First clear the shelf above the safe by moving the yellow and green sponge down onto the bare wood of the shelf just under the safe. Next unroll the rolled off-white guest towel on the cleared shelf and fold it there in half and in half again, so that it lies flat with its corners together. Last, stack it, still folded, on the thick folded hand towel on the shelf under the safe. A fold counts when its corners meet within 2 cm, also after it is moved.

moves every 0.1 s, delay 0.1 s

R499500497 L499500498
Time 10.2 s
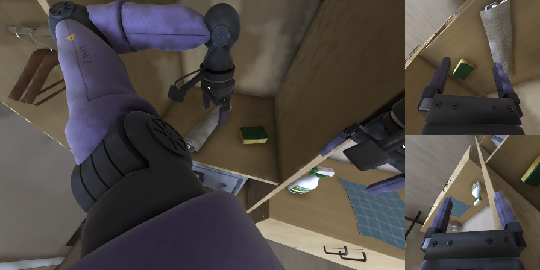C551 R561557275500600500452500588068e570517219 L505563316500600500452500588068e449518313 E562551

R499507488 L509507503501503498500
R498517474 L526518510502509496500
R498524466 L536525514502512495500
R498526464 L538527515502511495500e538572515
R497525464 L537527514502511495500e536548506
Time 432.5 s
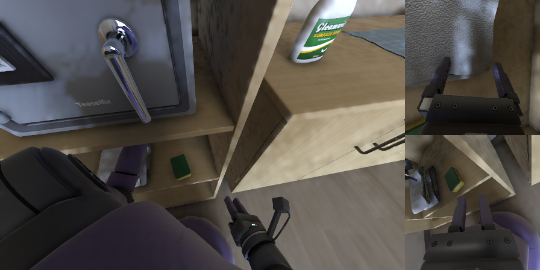C555 R518606266473554580586550495020e565576184 L425615324442578523502473596068e444589259 E535555

hold
hold
L501494497508500499500
L501488494516500498500
L500487491518499498500
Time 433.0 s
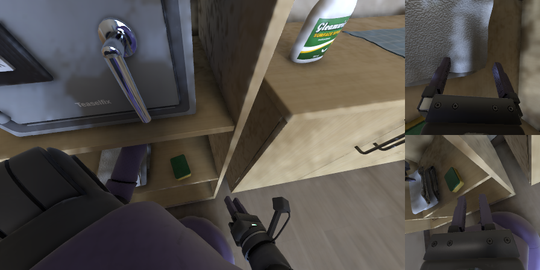C555 R518606266473554580586550495020e565576184 L426612323443575534502460592068e444589254 E535555

L499488490518499498500
L497488488519499498500
L496489486518499499500
L496489486518499499500
L495489487517499498500
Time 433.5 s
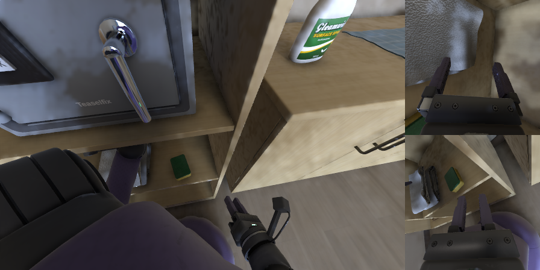C555 R518606266473554580586550495020e565576184 L425606318444562555499434575068e444588237 E535555

L497493492510499499500
L499498497503500500500
hold
hold
hold
R499500499 L500501500
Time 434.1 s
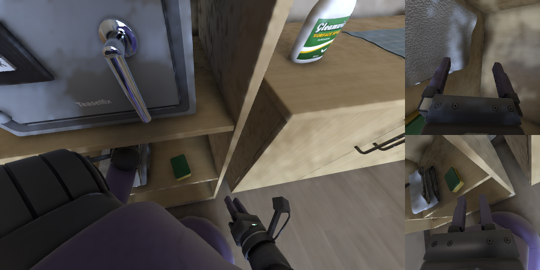C555 R518606266473554580586550495020e565576184 L424603314445554564497422563068e445586229 E535555

R499501499e499495500 Le505496500
Re497490500 Le506491499
R500500499e496488499 Le505488499
Re495487499 Le505487499
Re494486499 Le505485500
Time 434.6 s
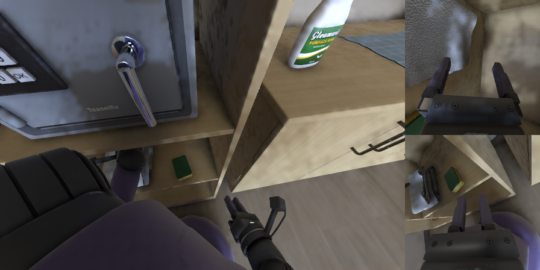C555 R519612267473554580586551495020e564578185 L425609316445554564497422563068e448588230 E535555

Re494485500 Le504484500
Re493485500 Le504484501
Re493486500 Le504484501
R500499499e493487501 Le504485501
Re494489501 L500499499e504487502
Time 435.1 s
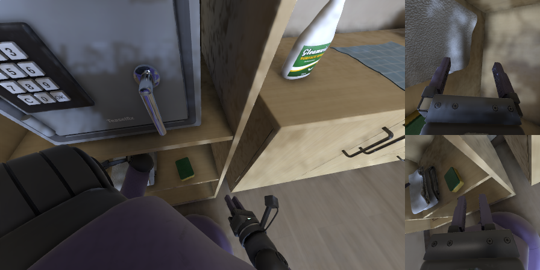C555 R521622270473553580586551495020e562581187 L427619318445554564498422563068e452590232 E535555

Re496492501 Le503490502
R500499499 L500499499
Re499497501 Le501497501
hold
hold
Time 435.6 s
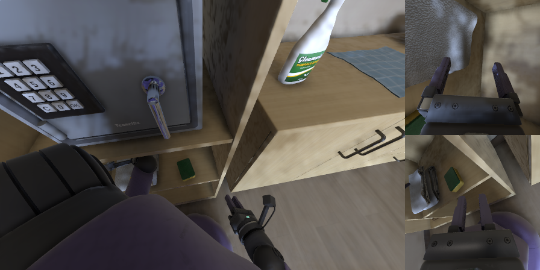C555 R521627271473554580586551495020e561582188 L427624319445554564497423563068e454590234 E535555

hold
hold
Le491499501
Le478496503
Le470494505
Le468492508
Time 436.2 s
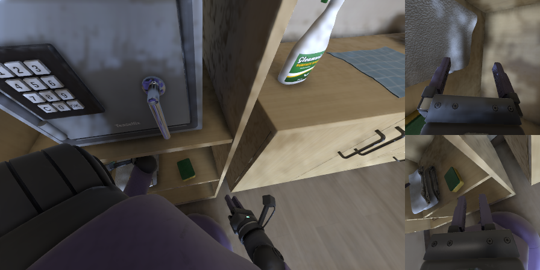C555 R521627271473554580586551495020e561581188 L427624319445554564497423563068e449588234 E535555

Le469490510
Le475491510
hold
hold
L500498496501499500500
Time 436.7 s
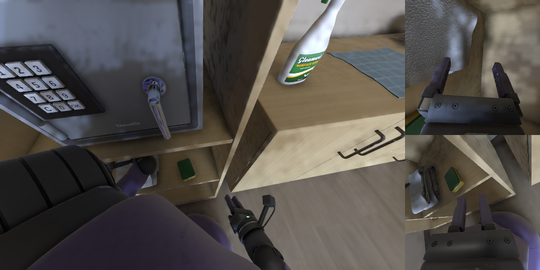C555 R521627271473554580586550495020e561581188 L428624319445554564497423563068e436584238 E535555

L500495480504497501500
L500492463507494501500
L498491456507492501500
L496492455505492501500
L492494455502491501500
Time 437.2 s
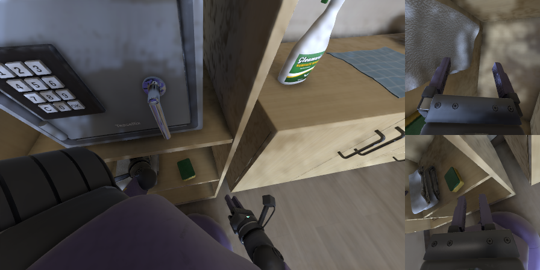C555 R521627271473554580586550495020e561581188 L427621306439548563493418557068e439581225 E535555

L487496455498489500500e505483473
L485499455495489499500
L484503456493490499500
L483507457490492499500
L483511458487494499500
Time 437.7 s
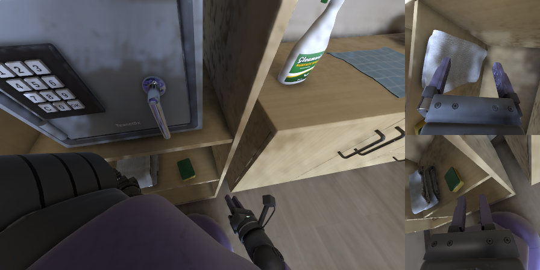C555 R521627271473554580586551495020e561581188 L421620282429551548482421558068e442571210 E535555

L483514458485495499500
L485514462486496500500
L491509477491498500500
L497503492
hold
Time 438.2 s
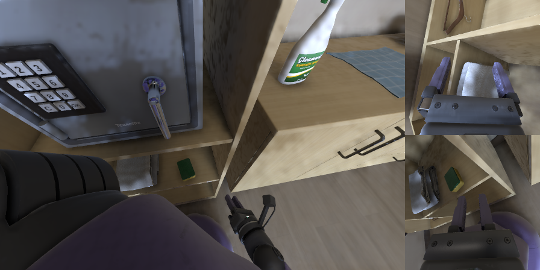C555 R521627271473554580586551495020e561581189 L414627262427561530477436573068e442563204 E535555

hold
hold
hold
hold
hold
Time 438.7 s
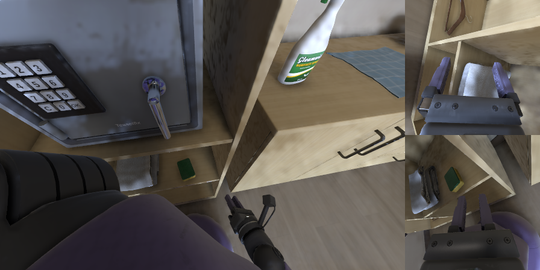C555 R521627271473554580586551495020e561581189 L413627262427561529476436574068e441563204 E535555

hold
hold
hold
hold
hold
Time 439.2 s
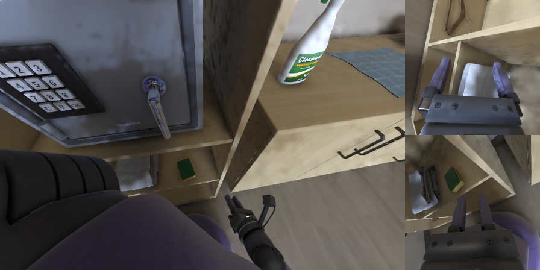C555 R521627271473554580586551495020e561581189 L413627262427561529476436574068e441563204 E535555

done
